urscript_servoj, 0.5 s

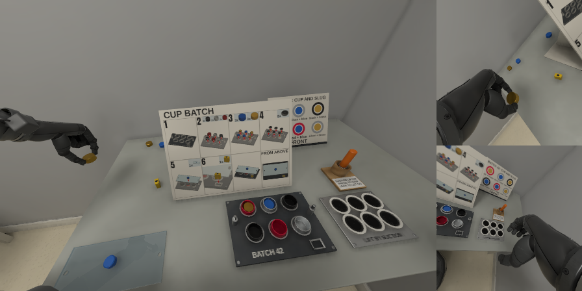R joints 145 78 -74 129 -72 108 -125, 298 -301 304, 0 0 -100, 100 0 0, 60, tips 15 10 124, 21 85 126, 4 85 125, -12 85 122, -27 83 111. L joints 132 108 -88 119 88 -89 14, 333 499 178, 0 0 -100, -100 -8 0, 16, tips 15 -24 124, 15 -64 126, 6 -45 62, -10 -42 56, -22 -41 51. Torso joints 190. Base. Camera 153 28 463, 72 25 -65, 29 -96 -4
servoj([2.5317, 1.3568, -1.2866, 2.2544, -1.2508, 1.8868, -2.1873]) # right
rq_move(95) # right
set_thumb([0.015, 0.010, 0.124]) # right
set_index([0.021, 0.085, 0.126]) # right
set_middle([0.004, 0.085, 0.125]) # right
set_ring([-0.012, 0.085, 0.122]) # right
set_little([-0.027, 0.083, 0.111]) # right
servoj([2.3117, 1.8843, -1.5316, 2.0708, 1.5284, -1.5608, 0.2520]) # left
rq_move(213) # left
set_thumb([0.015, -0.024, 0.124]) # left
set_index([0.015, -0.064, 0.126]) # left
set_middle([0.006, -0.045, 0.062]) # left
set_ring([-0.010, -0.042, 0.056]) # left
set_little([-0.022, -0.041, 0.051]) # left
set_torso([0.190])
set_base([0.000, 0.000, 0.0000])

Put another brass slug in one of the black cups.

servoj([2.5332, 1.3557, -1.2857, 2.2529, -1.2499, 1.8879, -2.1872]) # right
set_thumb([0.015, 0.009, 0.124]) # right
set_index([0.021, 0.084, 0.126]) # right
set_little([-0.028, 0.087, 0.109]) # right
servoj([2.2686, 1.6616, -1.4557, 2.2567, 1.6093, -1.5685, 0.5581]) # left
rq_move(254) # left
set_thumb([0.016, -0.036, 0.122]) # left
set_index([0.017, -0.053, 0.123]) # left
set_ring([-0.011, -0.043, 0.056]) # left
set_little([-0.021, -0.041, 0.051]) # left
set_base([0.000, 0.000, -0.0001])
